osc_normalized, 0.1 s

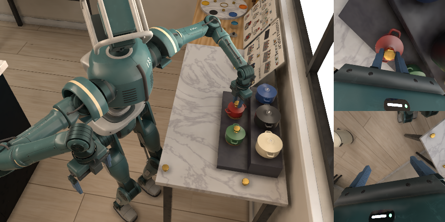R 274 -382 379, 0 0 -100, 0 100 0, 110. L 380 434 112, 0 0 -100, 93 -38 0, 31. Base. Camera 737 -598 1216, -41 52 -75, 78 63 1

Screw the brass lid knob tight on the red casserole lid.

[0.000, 0.000, 0.000, 0.000, 0.000, 0.000, -1.00, 0.000, 0.000, 0.000, 0.000, 0.000, 0.000, 1.00, 0.000, 0.000, 0.000]
